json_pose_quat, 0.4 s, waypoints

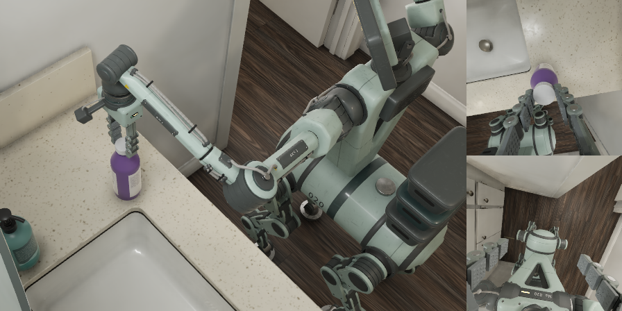R 405 27 1161, 0 0 -100, 0 -100 0, 116. L 317 628 1022, 0 0 -100, 100 2 0, 36. Camera -318 1062 2100, 35 -45 -82, -69 -71 10
{"right": {"position": [0.405, 0.027, 1.161], "rotation": [0.002, -1.000, 0.000, -0.001], "gripper": 0.116}, "left": {"position": [0.317, 0.628, 1.022], "rotation": [0.002, -0.699, -0.716, -0.001], "gripper": 0.036}}

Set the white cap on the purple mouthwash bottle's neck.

{"right": {"position": [0.407, 0.028, 1.160], "rotation": [0.000, -1.000, 0.000, 0.000]}, "left": {"position": [0.319, 0.629, 1.016], "rotation": [-0.001, -0.736, -0.677, -0.001], "gripper": 0.000}}
